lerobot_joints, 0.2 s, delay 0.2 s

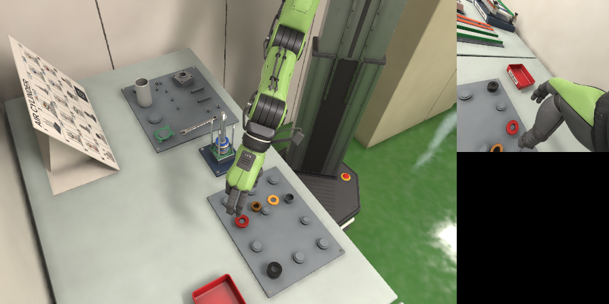R joints 24 13 75 -64 19, 619 -290 132, 0 0 -100, 93 -36 0, 79, tips 15 -1 124, 24 92 126, 6 93 125, -10 41 66. Torso joints 918. Base. Camera 1102 -274 881, -63 -8 -77, -16 99 3
{"j1.pos": 24.1, "j2.pos": 12.6, "j3.pos": 74.5, "j4.pos": -63.8, "j5.pos": 19.3, "grip.pos": 82, "thumb_x.pos": 14.9, "thumb_y.pos": -0.9, "thumb_z.pos": 124.3, "index_x.pos": 23.5, "index_y.pos": 92.2, "index_z.pos": 125.6, "middle_x.pos": 6.0, "middle_y.pos": 93.3, "middle_z.pos": 125.1, "ring_x.pos": -10.0, "ring_y.pos": 40.6, "ring_z.pos": 66.2, "t1.pos": 917.8, "forward.pos": 0.0, "left.pos": 0.0, "turn_left.pos": 0.0}

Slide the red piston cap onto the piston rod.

{"j1.pos": 23.8, "j2.pos": 12.2, "j3.pos": 70.1, "j4.pos": -59.0, "j5.pos": 18.9, "grip.pos": 54, "thumb_x.pos": 14.9, "thumb_y.pos": 14.2, "thumb_z.pos": 124.7, "index_x.pos": 23.6, "index_y.pos": 81.4, "index_z.pos": 125.3, "middle_x.pos": 6.0, "middle_y.pos": 81.4, "middle_z.pos": 125.1, "ring_x.pos": -10.0, "ring_y.pos": 40.6, "ring_z.pos": 66.3, "t1.pos": 917.8, "forward.pos": 0.0, "left.pos": 0.0, "turn_left.pos": 0.0}
